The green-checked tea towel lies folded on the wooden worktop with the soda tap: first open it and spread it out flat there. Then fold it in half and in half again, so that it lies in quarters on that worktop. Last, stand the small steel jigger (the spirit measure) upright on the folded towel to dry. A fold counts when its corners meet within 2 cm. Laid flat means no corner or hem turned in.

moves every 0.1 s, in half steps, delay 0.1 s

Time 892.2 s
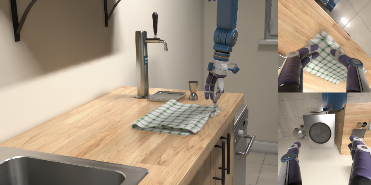C513 R593499740500600499458499409126t500425646i512574647m488574647e672431703 L565590608481598500523504403028t500522644i512477645m488478646e588456580

L510504499501462498500t500503501i500498501m500497501
L511504502502462497500t500505502
L511504502502464497500
L512506501501464498500
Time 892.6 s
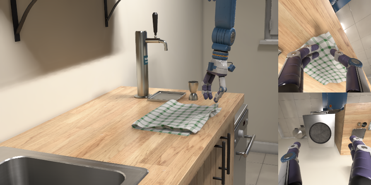C513 R593499740500600499458499409126t500425646i512574647m488574647e672431703 L565590609483598496548505412030t500524645i512477646m488477646e589454589

L513506499499464497500
L513506499499464497500
L510504499501466498500
L511504498501464498500
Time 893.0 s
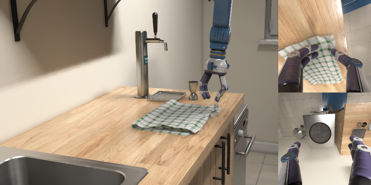C513 R593499740500600499458499409126t500425646i512574647m488574647e672431703 L564590611486599492569504428032t500525645i512476646m488476646e591453597

L511504495501464498500
L508504496500464500500
L508504496502464501500
L508502496503466499500
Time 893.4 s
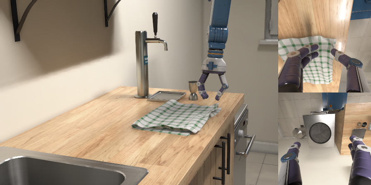C513 R593499740500600499458499409126t500425646i512574647m488574647e672431703 L564590613490599490586503449032t500525645i512476646m488476646e592453603

L505502496501466498500
L505502496501466498500
L506506494500470500500
L503510495502476501500
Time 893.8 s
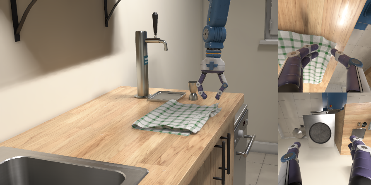C513 R593499740500600499458499409126t500425646i512574647m488574647e672431703 L565590614494599489596503471032t500525645i512476646m488476646e592454606

L504516493502486501500
L508518491
L509520490
L509518490
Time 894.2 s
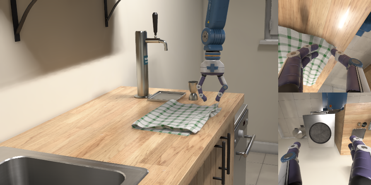C513 R593499740500600499458499409126t500425646i512574647m488574647e672431703 L565593615495599489598503483032t500525645i512476646m488476646e591456607

L509518490
L509518490
L511516491
L512516489
